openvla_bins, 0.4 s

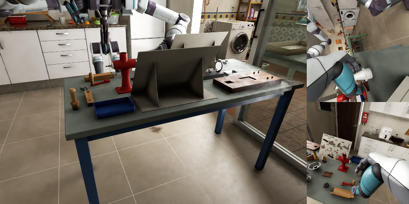R -416 -452 1049, 30 77 56, 38 44 -81, 46, tips 22 25 153, 34 91 155, 9 91 155. L -35 -252 1307, -20 81 -55, 98 11 -18, 50, tips 21 -23 153, 34 -93 155, 9 -93 154. Base. Camera 1230, 1 -88 -47

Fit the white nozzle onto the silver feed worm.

128 128 128 128 128 128 99 128 128 128 128 128 128 128 128 128 128 128 128 128 128 128 84 128 124 128 128 133 127 128 132 128 128 128 128
